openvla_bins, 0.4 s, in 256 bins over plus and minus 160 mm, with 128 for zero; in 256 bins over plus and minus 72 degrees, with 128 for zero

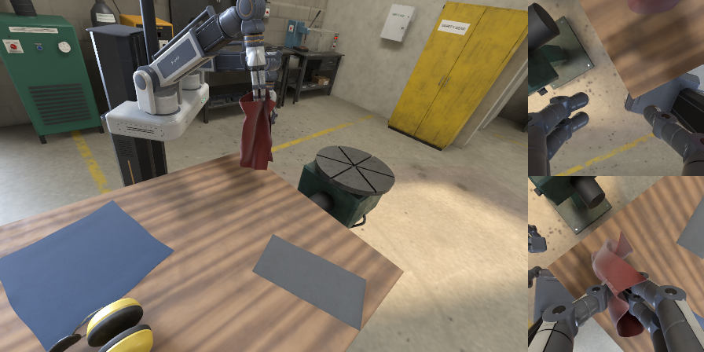R -17 -265 801, 8 86 51, 12 49 -86, 0, tips 0 -7 146, 12 6 147, -12 4 148. L -13 -231 1037, -14 79 59, -98 -2 -21, 58, tips 0 38 146, 12 -37 147, -12 -37 146. Camera 609, 14 -79 -60

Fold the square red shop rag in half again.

127 126 129 128 126 127 0 128 128 128 128 128 128 128 128 128 128 128 128 128 128 128 118 128 128 128 128 128 128 128 128 128
